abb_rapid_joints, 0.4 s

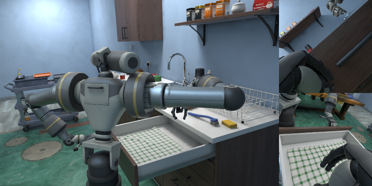R joints 101 93 -87 127 125 -81 -49, 356 -296 1012, -31 -6 -95, 7 99 -8, 32, tips 13 17 105, 20 61 106, 5 62 105, -8 34 55, -18 33 50. L joints 51 79 -111 116 -129 -47 164, 335 194 797, 41 -58 -70, -40 58 -71, 2, tips 13 -32 105, 20 -47 106, 5 -47 106, -8 -34 56, -18 -33 50. Torso joints 216. Camera -672 -493 1425, 90 37 -25, 36 -93 -6
T_ROB_R: MoveAbsJ [101.0,92.8,-87.2,126.5,124.6,-80.9,-48.9], vmax, fine, tool0;
T_ROB_R: g_MoveTo 32.0;
T_ROB_R: Set_thumb [12.8,17.1,104.6];
T_ROB_R: Set_index [20.2,61.5,105.5];
T_ROB_R: Set_middle [5.4,62.0,104.7];
T_ROB_R: Set_ring [-8.2,34.0,55.4];
T_ROB_R: Set_little [-17.8,32.8,49.8];
T_ROB_L: MoveAbsJ [51.4,78.9,-110.7,115.8,-129.4,-46.7,164.4], vmax, fine, tool0;
T_ROB_L: g_MoveTo 2.4;
T_ROB_L: Set_thumb [12.7,-31.8,104.6];
T_ROB_L: Set_index [19.7,-46.6,105.6];
T_ROB_L: Set_middle [5.2,-46.8,105.8];
T_ROB_L: Set_ring [-8.4,-33.8,55.8];
T_ROB_L: Set_little [-17.9,-33.0,49.9];
Set_torso [216.1];

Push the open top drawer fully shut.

T_ROB_R: MoveAbsJ [100.9,92.7,-87.2,126.5,124.6,-80.8,-49.0], vmax, fine, tool0;
T_ROB_R: Set_thumb [12.8,17.3,104.6];
T_ROB_R: Set_index [20.3,61.8,105.5];
T_ROB_R: Set_middle [5.4,62.1,104.7];
T_ROB_R: Set_ring [-8.2,34.0,55.5];
T_ROB_R: Set_little [-18.1,33.2,49.5];
T_ROB_L: MoveAbsJ [49.9,78.2,-110.1,116.1,-126.2,-48.1,160.6], vmax, fine, tool0;
T_ROB_L: Set_thumb [12.4,-31.6,104.8];
T_ROB_L: Set_middle [5.2,-46.7,105.8];
T_ROB_L: Set_ring [-8.5,-33.8,55.0];
T_ROB_L: Set_little [-17.7,-33.0,50.0];
